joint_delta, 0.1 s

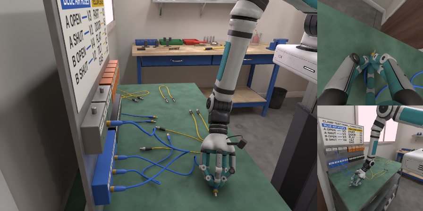R joints -23 62 109 -67 -38 120, 484 334 26, 11 66 -74, 90 -39 -21, 8, tips 0 -12 145, 11 -3 144, 7 9 145, -6 12 145, -12 -6 145. Torso joints 850. Base. Camera 662 797 520, 0 -90 -45, -100 -1 1

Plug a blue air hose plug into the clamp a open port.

R499500500505503495525t500485502i517495502m510514502r490511501l485497501 B500500500
